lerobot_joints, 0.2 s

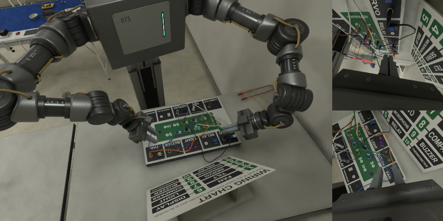R joints 99 33 -124 128 -31 -24 -77, 446 -100 180, 24 47 -85, 92 -39 5, 27. L joints 81 36 -99 73 -62 46 16, 525 187 167, -34 -69 -64, 90 -44 0, 2. Torso joints 794. Base. Camera 774 -129 831, -55 15 -82, 36 93 -6
{"right_j1.pos": 99.3, "right_j2.pos": 32.8, "right_j3.pos": -124.4, "right_j4.pos": 128.4, "right_j5.pos": -30.6, "right_j6.pos": -23.9, "right_j7.pos": -77.1, "right_grip.pos": 24, "left_j1.pos": 80.9, "left_j2.pos": 35.5, "left_j3.pos": -99.3, "left_j4.pos": 72.8, "left_j5.pos": -61.7, "left_j6.pos": 46.1, "left_j7.pos": 16.3, "left_grip.pos": 2, "t1.pos": 794.0, "forward.pos": 0.0, "left.pos": 0.0, "turn_left.pos": 0.0}

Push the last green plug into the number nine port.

{"right_j1.pos": 102.8, "right_j2.pos": 34.6, "right_j3.pos": -121.7, "right_j4.pos": 126.2, "right_j5.pos": -28.2, "right_j6.pos": -13.3, "right_j7.pos": -92.1, "right_grip.pos": 24, "left_j1.pos": 81.0, "left_j2.pos": 35.4, "left_j3.pos": -99.5, "left_j4.pos": 72.5, "left_j5.pos": -61.7, "left_j6.pos": 46.3, "left_j7.pos": 16.1, "left_grip.pos": 0, "t1.pos": 793.2, "forward.pos": 0.1, "left.pos": 0.0, "turn_left.pos": 0.0}
